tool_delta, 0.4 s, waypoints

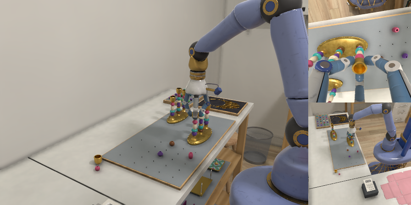R 165 374 924, 0 100 1, -94 0 -33, 23, tips 0 -20 146, 17 9 146, -17 10 146. Base. Camera 1330, 0 33 94, 100 0 0

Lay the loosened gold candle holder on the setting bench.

R500501500499500405486t500509496i488493494m511494494 B500500500
